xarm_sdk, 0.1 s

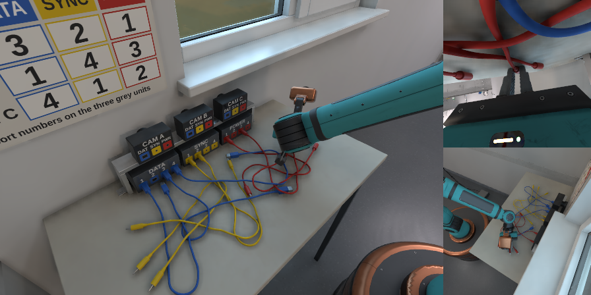R 622 218 15, 61 -52 -60, 65 76 0, 12. Camera 131 655 506, 70 -26 -66, -37 -93 -3
arm.set_servo_cartesian([622.2, 218.2, 15.4, -179.8, 52.9, 139.6])
arm.set_gripper_position(91)

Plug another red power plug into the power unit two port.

arm.set_servo_cartesian([624.5, 228.5, 36.6, -180.5, 52.9, 140.8])
arm.set_gripper_position(2)
